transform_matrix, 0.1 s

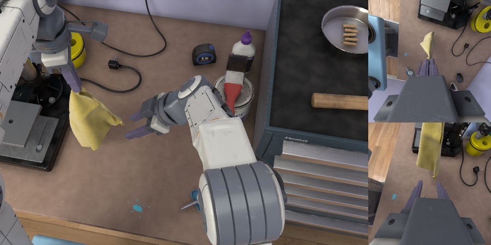R 638 103 152, 0 65 -76, 100 0 0, 37. L 638 197 313, 0 1 -100, 94 34 0, 2. Camera 294 -100 924, 44 10 -89, 19 -98 -1
right matrix: -0.003 1.000 -0.001 0.638 0.760 0.003 0.650 0.103 0.650 0.002 -0.760 0.152; gripper: 0.037
left matrix: -0.341 0.940 -0.001 0.638 0.940 0.341 0.006 0.197 0.006 0.001 -1.000 0.313; gripper: 0.002

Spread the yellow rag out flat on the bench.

right matrix: -0.004 1.000 0.000 0.638 0.758 0.003 0.652 0.119 0.652 0.002 -0.758 0.148
left matrix: -0.342 0.940 -0.001 0.638 0.940 0.342 0.006 0.197 0.005 0.001 -1.000 0.313; gripper: 0.004
